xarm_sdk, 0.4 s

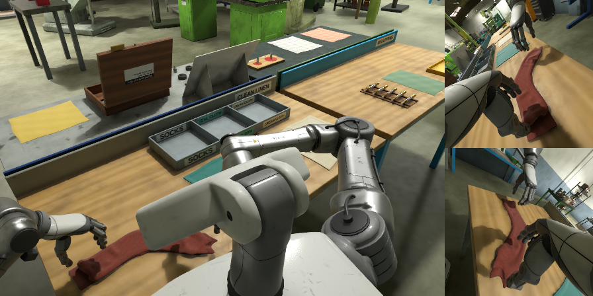R 432 -55 72, 2 3 -100, 52 86 3, 85, tips 10 0 134, 25 101 135, 7 101 135, -11 102 131. L 492 235 69, 0 -1 -100, -34 94 -1, 69, tips 12 -8 134, 25 -93 135, 7 -94 136, -11 -94 132. Base. Camera -125 123 755, 74 -34 -58, -43 -90 -1
right.set_servo_cartesian([432.5, -54.9, 72.0, 178.1, -0.1, 148.9])
right.set_gripper_position(696)
right.move_thumb(10.4, 0.4, 133.6)
right.move_index(24.7, 101.5, 135.3)
right.move_middle(6.7, 101.4, 135.3)
right.move_ring(-11.3, 101.6, 131.5)
left.set_servo_cartesian([491.6, 235.0, 68.6, -179.3, -0.1, -160.1])
left.set_gripper_position(564)
left.move_thumb(11.7, -8.3, 133.7)
left.move_index(24.9, -93.0, 135.3)
left.move_middle(6.6, -93.5, 135.6)
left.move_ring(-11.4, -93.8, 131.6)
base.move(0.0, 0.0, 0.0)

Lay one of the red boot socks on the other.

right.set_servo_cartesian([432.6, -55.1, 71.9, 178.1, -0.1, 148.9])
right.move_thumb(10.0, 0.4, 133.6)
right.move_index(24.7, 101.3, 135.3)
right.move_middle(6.7, 101.6, 135.4)
right.move_ring(-11.3, 102.2, 131.4)
left.set_servo_cartesian([491.6, 236.7, 70.0, -179.7, 0.0, -160.1])
left.set_gripper_position(563)
left.move_thumb(11.6, -8.4, 133.8)
left.move_index(25.3, -93.4, 136.0)
left.move_middle(6.6, -93.8, 135.6)
left.move_ring(-11.4, -93.2, 131.7)
base.move(0.0, 0.1, 0.0)
